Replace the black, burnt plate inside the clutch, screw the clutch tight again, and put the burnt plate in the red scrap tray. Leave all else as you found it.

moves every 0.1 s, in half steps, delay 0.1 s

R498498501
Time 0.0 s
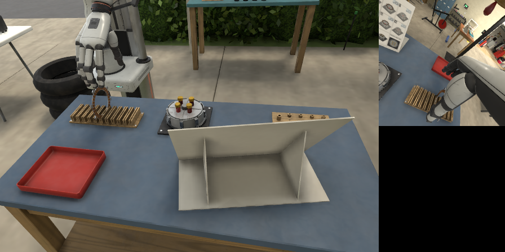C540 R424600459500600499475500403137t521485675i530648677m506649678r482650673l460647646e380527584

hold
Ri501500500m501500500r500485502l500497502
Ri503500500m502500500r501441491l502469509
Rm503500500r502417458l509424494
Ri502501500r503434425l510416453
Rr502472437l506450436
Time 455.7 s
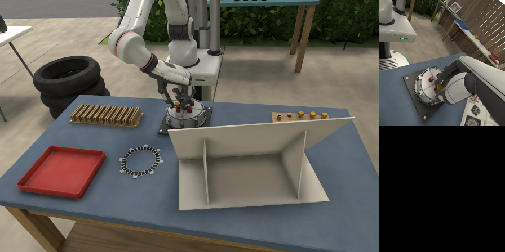C540 R481630447500600500593500536020t521546677i534588678m509587678r486557594l470555585e474530524

hold
hold
R500500500t500502500i500498500m500498500
Rt500504499i499497499m500498499
R502498501t500508498i499495499m499496499r500500498l500500498
Rt500505500i500495500m500495500r500500501l501500500
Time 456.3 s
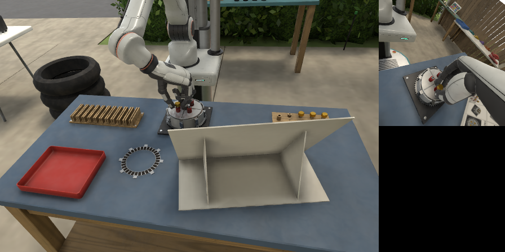C540 R481630447500600500593500536017t522548677i534586678m509586678r486557594l470555585e474530524

Rt500499500i500501500r500500501
R499498502500506500500t500502499i500500499m500500499l500500501
R499498502500544500500t500508497i499498499m499498498r500500498l500500498
R499498504499588502500t500509497i500496499r500500496l501500496
R498496506498608501500t501509498m500497499r500500496l501501496
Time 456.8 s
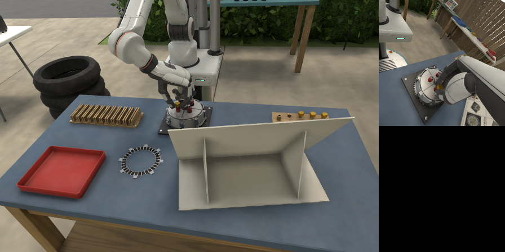C540 R481630447500600501597500524014t521549676i533584678m509583677r486557593l470555584e473529527

R501496504496608501500t502510498i499495499m500497499r500500496l501501496
R501496504496602501500t503511497m500496499r500500496l501501496
R501496504496596501500t503513496i499495498m500496498r500501496
R501496504496582501500i499494498r500501496l500501497
R501496504495568503500t503513496r500501496l500501497
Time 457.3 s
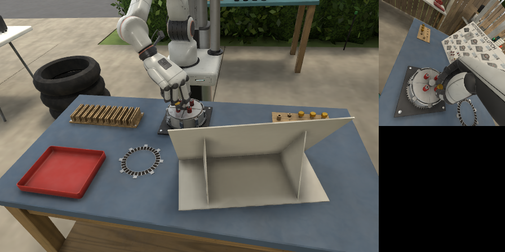C540 R481630447500600502575501434012t521550676i534583678m509582677r486557586l471557577e479518551

R501496502495556503500r499501496l500501497
R501496502497554503500
R501496502498548501500r499501497l500501498
R501496502498538501500
R502496501499530502500r500502498l500501499
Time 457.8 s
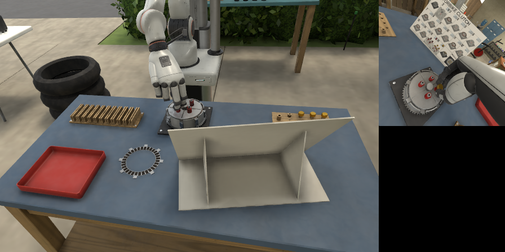C540 R481630448501600501529500404011t521550676i534583678m509582677r486558581l470558573e484516566

R502496501499528502500
R502496501499528502500
R502496501499528502500
R502498501499528502500
R500496500499528502500
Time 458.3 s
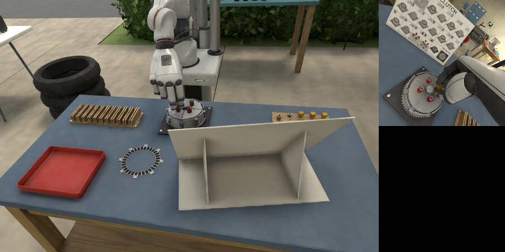C540 R481630448501600501502501400011t521550676i534583678m509582677r486560579l469559572e485515570

R500496500499528502500
R502496501499528502500
R502496501499530502500
R500496500499530502500
R500496500499530502500
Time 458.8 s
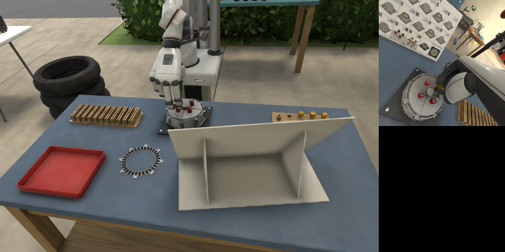C540 R482630448501600500475500403011t521551676i534583678m509582677r486560579l469559572e485515571

R500496500499530502500
R500496500499530502500
R500498500501540502500t504512496r499501500
R501496498501562502500
R501496498499576502500
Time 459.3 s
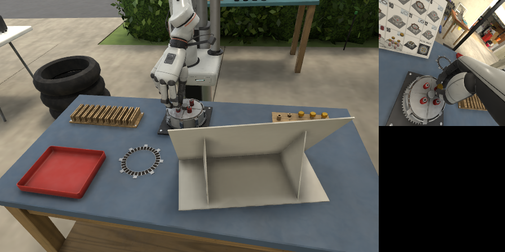C540 R482630448501600500446500416011t521551676i534583678m509582677r486560579l469559572e485515568

R501496498499590502500
R501496498501596502500
R499496496503600503500
R499496496502604501500
R499496498502608501500
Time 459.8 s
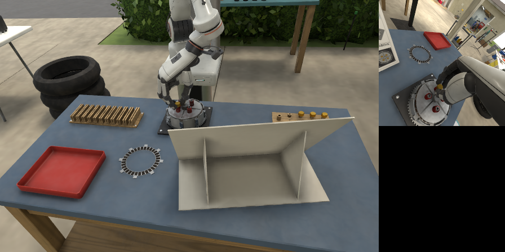C540 R482630448500600499401500484011t522550676i534583678m509581677r485561580l469559572e491519548

R497496497502608501500
R497496497502610501500
R496496499502608499500
R496498499501608498500
R496496501501608498500i498493497m500497499
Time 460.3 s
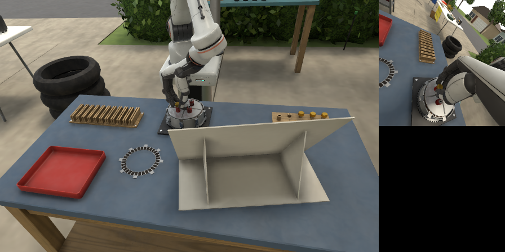C540 R483630447499600500435500576011t522550676i534583678m509581677r485561580l469559572e493532522

R496496501501610498500
R496498501499610498500
R495496503499608498500
R495496503499604498500
R495496503499584498500
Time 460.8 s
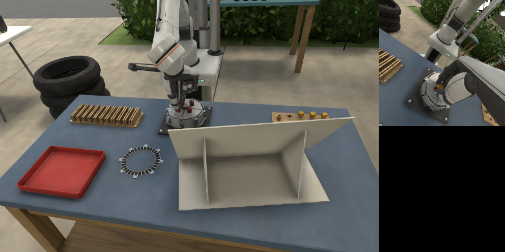C540 R482631447498600500530500595011t522550676i533583677m509581677r485561580l469559572e482538513

R497494503497542495500
R499496504497510495500
R499496504
R499494504498500499500
hold
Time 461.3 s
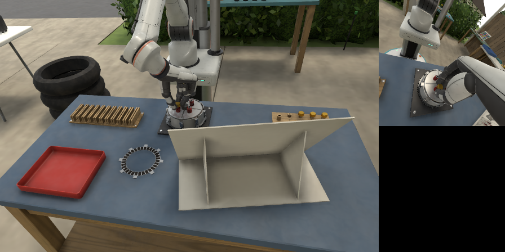C540 R482631447500600501563500577011t522550676i533583677m509581677r485561580l469559572e477536515

Rt501512497m500498499
Rt501507499i499496499m500499500
R497496503t500501500i500499500m500499500
Rt500499500i500501500m500501500
Ri500501500m500502500
Rt501499499i500502499
R497498503i500501500
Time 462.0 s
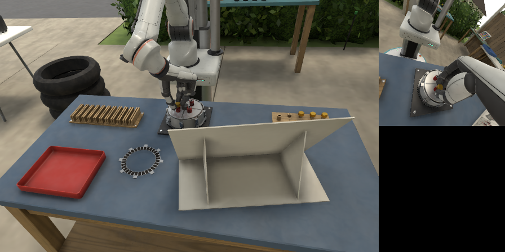C540 R481630447500600500564500577015t522548677i533585678m509583677r485561580l469559572e477536516

hold
Ri500499500m500500499
R499494502500482500500
R499486502500442500500
R500482500500410500500
R502486499500396500500
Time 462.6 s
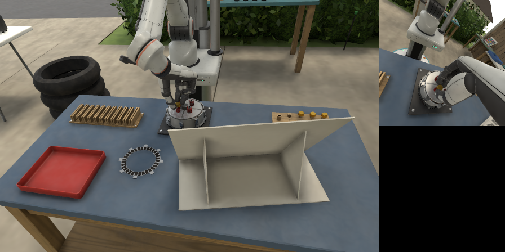C540 R481629447500600499548500588016t523547676i534585677m509585677r485561580l469559572e479537515

R502492501502392501500t499500500m500501500r500499502l500499502
R504494501503390503500t499499501i500501501m500502501r500499505l501497504
R503496503501390504500r500498505l501496505
R503498503501388502500i500501500m500502501r500498509l501498508
R501496502501388502500t500499500i500501500
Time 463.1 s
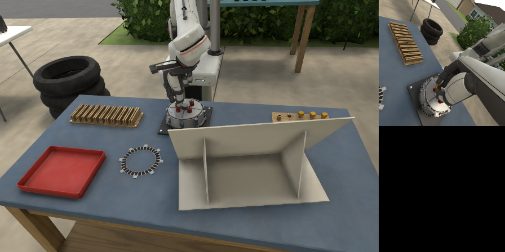C540 R482627447501600499452501588018t522546677i534586678m509586677r485559584l469556576e491533519

R501496502499392502500r500499506l501500505
R501496504499392502500r500500503
R501496504500390500500r500500502l501500502
R501496504498392499500
R500496506498394499500
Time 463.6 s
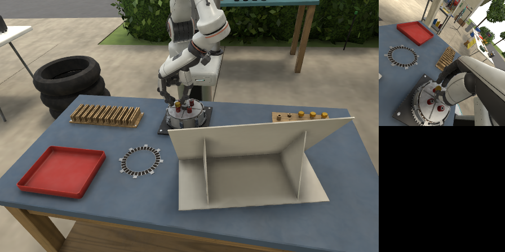C540 R482627447500600501400500504020t522546677i534587678m509587678r486557593l470555584e492521542

R500496506498402499500
R500498506499408498500
R498498506497418497500
R499498504497428497500
R499496504496444499500
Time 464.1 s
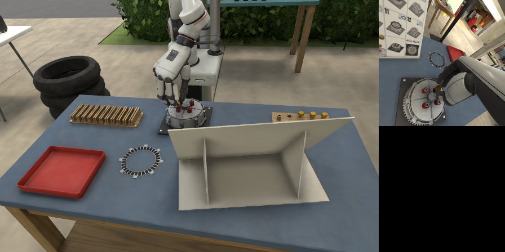C540 R482627448500600502435501424020t522546677i534587678m509587678r486557593l470555585e486516566

R499496502496460499500
R498496501499468498500
R498498501499468498500
R498498501499468498500
R498498501499468498500
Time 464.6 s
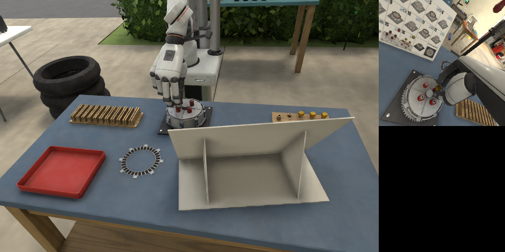C540 R482627448499600501471501404020t522546677i534587678m509587678r486557593l470555585e485515572

R498498501499470498500
R498498501499470498500
R498498501499470498500
R498498499501470498500
R500500500501470498500
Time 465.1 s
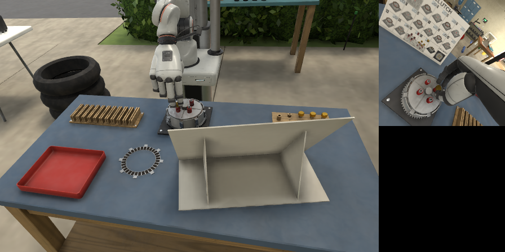C540 R482627448500600500500500400020t522546677i534587678m509587678r486557593l470555585e485515572

R499500502499470498500
R498498501499470498500
R498498501501468498500
R498498501501458498500
R498498501501450498500
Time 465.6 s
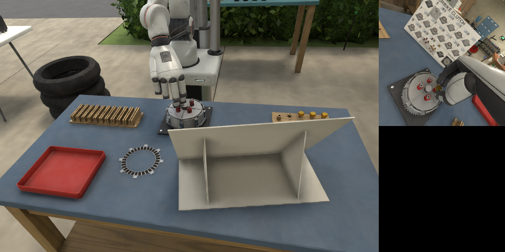C540 R481627448499600500529500404020t522546677i534587678m509587678r486557593l470555585e484515568

R498498499499446498500
R500500500501444498500
R498500501502430499500
R498500501502416499500
R496504499503406497500
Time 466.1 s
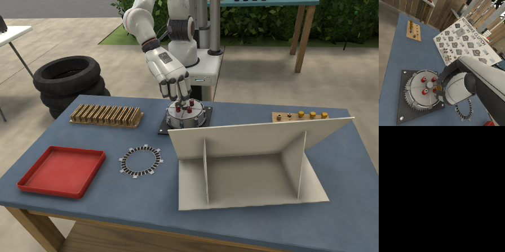C540 R481626448499600499575500433020t522546677i534587678m509587678r486557593l470555585e480517555

R498508499503396497500
R498514499504390499500
R498518499504392499500
R498516499506424500500
R498508501506466500500
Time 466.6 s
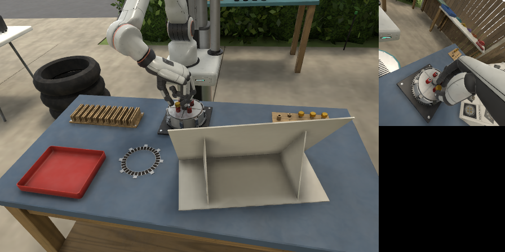C540 R481629447500600497597500523020t522546677i534587678m509587678r486557593l470555585e474527529

hold
hold
R502500501t500501500i500499500
Rt500502500
Rt500506498i500497499m500498499r500500498l500500498
